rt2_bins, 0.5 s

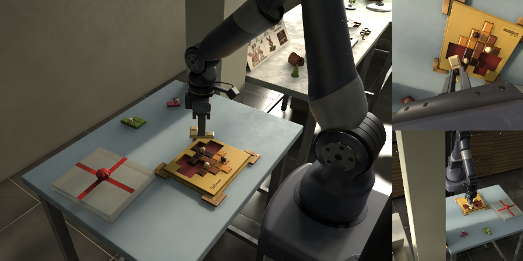R 443 -25 75, 0 0 -100, -54 84 0, 13. Base. Camera 2 622 660, 46 -65 -60, -81 -58 0

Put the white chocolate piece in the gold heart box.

0 117 154 128 129 128 198 233 128 128 128
